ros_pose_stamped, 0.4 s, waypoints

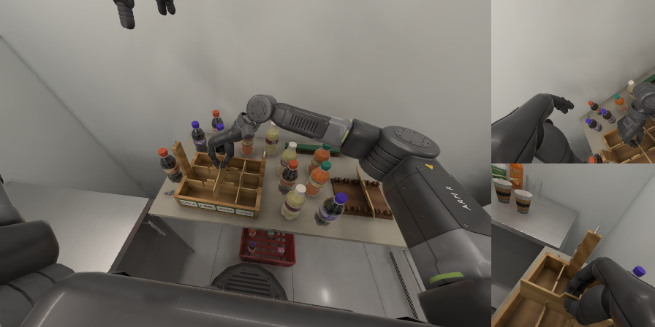R 398 134 1071, -25 8 -96, 8 99 6, 0, tips 15 38 123, 23 51 125, 6 52 125, -10 43 56, -22 42 51. L 389 200 1441, 0 0 -100, -100 0 0, 96, tips 15 12 123, 24 -105 124, 6 -106 125, -10 -40 66, -22 -39 60. Head 7 50. Camera 69 11 1483, 64 8 -77, 12 -99 0
right_pose: {position: {x: 0.3976, y: 0.1343, z: 1.0713}, orientation: {x: -0.036, y: -0.990, z: -0.036, w: 0.129}}
right_gripper: {position: 0.0000}
right_thumb: {thumb_x: 0.0148, thumb_y: 0.0377, thumb_z: 0.1234}
right_index: {index_x: 0.0235, index_y: 0.0515, index_z: 0.1251}
right_middle: {middle_x: 0.0060, middle_y: 0.0520, middle_z: 0.1249}
right_ring: {ring_x: -0.0103, ring_y: 0.0430, ring_z: 0.0557}
right_little: {little_x: -0.0219, little_y: 0.0420, little_z: 0.0505}
left_pose: {position: {x: 0.3893, y: 0.2001, z: 1.4410}, orientation: {x: 0.708, y: -0.706, z: -0.001, w: 0.003}}
left_gripper: {position: 0.0960}
left_thumb: {thumb_x: 0.0151, thumb_y: 0.0123, thumb_z: 0.1230}
left_index: {index_x: 0.0239, index_y: -0.1054, index_z: 0.1244}
left_middle: {middle_x: 0.0059, middle_y: -0.1062, middle_z: 0.1253}
left_ring: {ring_x: -0.0100, ring_y: -0.0399, ring_z: 0.0660}
left_little: {little_x: -0.0216, little_y: -0.0389, little_z: 0.0598}
head: {pan: 0.124, tilt: 0.873}

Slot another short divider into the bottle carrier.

right_pose: {position: {x: 0.3988, y: 0.1342, z: 1.0619}, orientation: {x: -0.036, y: -0.990, z: -0.036, w: 0.129}}
right_gripper: {position: 0.0003}
right_thumb: {thumb_x: 0.0161, thumb_y: 0.0516, thumb_z: 0.1185}
right_index: {index_x: 0.0216, index_y: 0.0440, index_z: 0.1222}
right_middle: {middle_x: 0.0055, middle_y: 0.0454, middle_z: 0.1217}
right_ring: {ring_x: -0.0106, ring_y: 0.0433, ring_z: 0.0555}
right_little: {little_x: -0.0215, little_y: 0.0419, little_z: 0.0505}
left_pose: {position: {x: 0.3893, y: 0.2000, z: 1.4411}, orientation: {x: 0.708, y: -0.707, z: -0.001, w: 0.002}}
left_thumb: {thumb_x: 0.0150, thumb_y: 0.0120, thumb_z: 0.1231}
left_index: {index_x: 0.0236, index_y: -0.1055, index_z: 0.1243}
left_middle: {middle_x: 0.0055, middle_y: -0.1062, middle_z: 0.1253}
left_ring: {ring_x: -0.0100, ring_y: -0.0399, ring_z: 0.0657}
left_little: {little_x: -0.0209, little_y: -0.0389, little_z: 0.0606}
